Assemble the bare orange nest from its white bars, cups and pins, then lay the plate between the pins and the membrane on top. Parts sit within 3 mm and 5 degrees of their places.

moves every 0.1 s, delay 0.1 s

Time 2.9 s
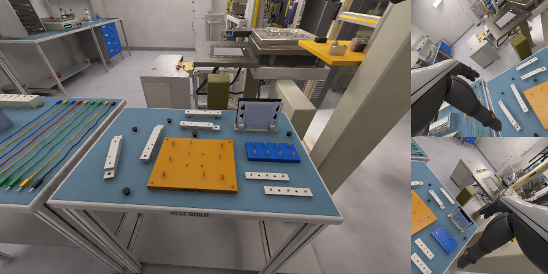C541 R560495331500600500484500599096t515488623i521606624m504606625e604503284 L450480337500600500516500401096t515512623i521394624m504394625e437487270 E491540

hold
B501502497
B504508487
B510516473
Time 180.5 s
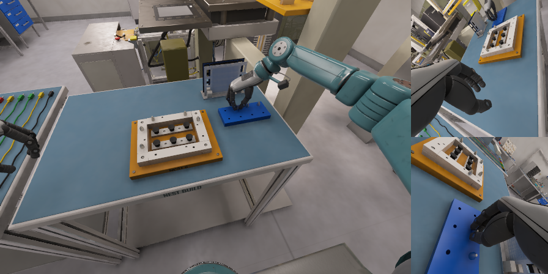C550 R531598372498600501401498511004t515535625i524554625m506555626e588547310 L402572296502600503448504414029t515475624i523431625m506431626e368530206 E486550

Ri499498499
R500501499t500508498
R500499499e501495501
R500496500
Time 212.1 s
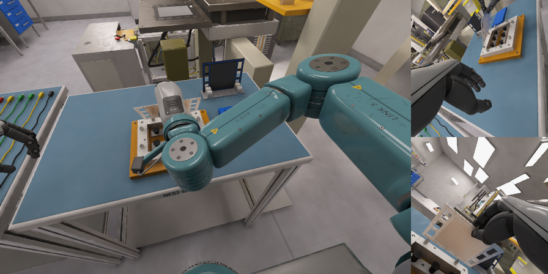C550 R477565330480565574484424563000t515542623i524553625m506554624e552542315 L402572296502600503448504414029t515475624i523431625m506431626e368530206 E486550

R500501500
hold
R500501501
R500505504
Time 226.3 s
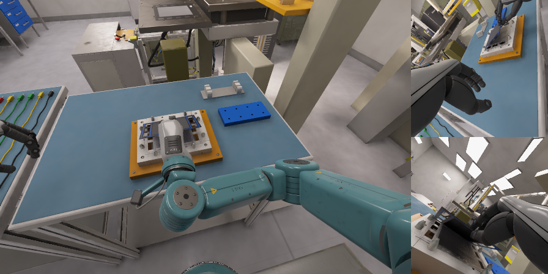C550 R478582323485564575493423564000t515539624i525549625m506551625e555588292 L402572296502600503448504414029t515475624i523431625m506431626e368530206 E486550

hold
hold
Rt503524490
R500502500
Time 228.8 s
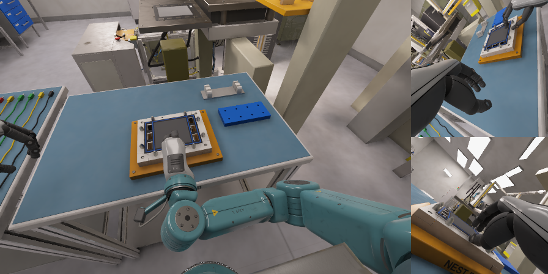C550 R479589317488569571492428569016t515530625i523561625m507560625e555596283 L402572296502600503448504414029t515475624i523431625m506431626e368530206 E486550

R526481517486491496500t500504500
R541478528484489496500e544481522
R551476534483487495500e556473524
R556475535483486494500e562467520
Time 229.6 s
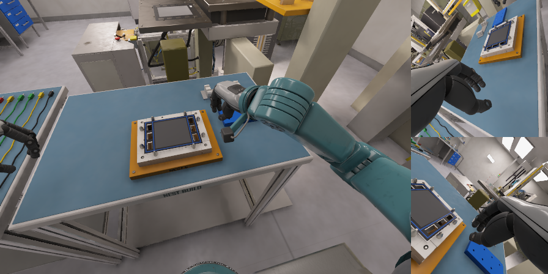C550 R517571340487595527457470585011t515534625i523560625m507560625e597570295 L402572296502600503448504414029t515475624i523431625m506431626e368530206 E486550

R529486519488490493500
R514492509493494496500
R504497503497498499500
R500501500
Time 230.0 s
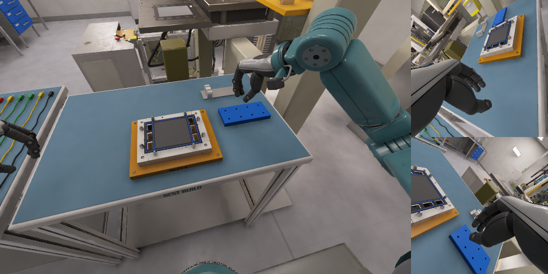C550 R528566346492599512445486582011t515534625i523560625m507560625e600563297 L402572296502600503448504414029t515475624i523431625m506431626e368530206 E486550

hold
hold
hold
hold
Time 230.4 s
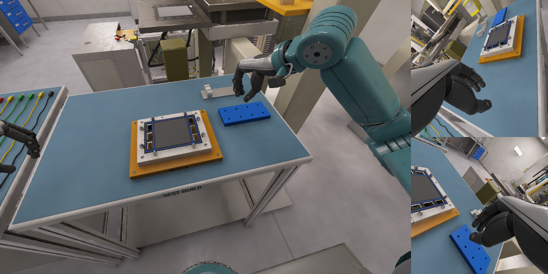C550 R528566346492599512445486582011t515534625i523560625m507560625e600563297 L402572296502600503448504414029t515475624i523431625m506431626e368530206 E486550

R500500500
hold
hold
hold
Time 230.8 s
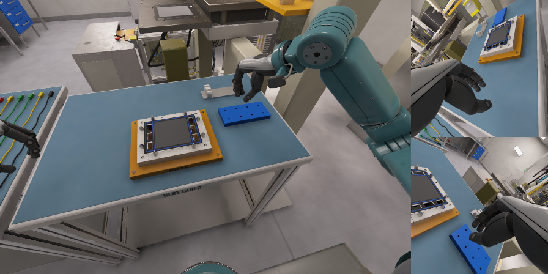C550 R528566346492599512445486582011t515534625i523560625m507560625e600563297 L402572296502600503448504414029t515475624i523431625m506431626e368530206 E486550

hold
hold
hold
hold
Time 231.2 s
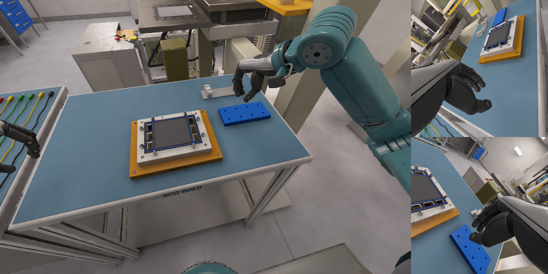C550 R528566346492599512445486582011t515534625i523560625m507560625e600563297 L402572296502600503448504414029t515475624i523431625m506431626e368530206 E486550

done
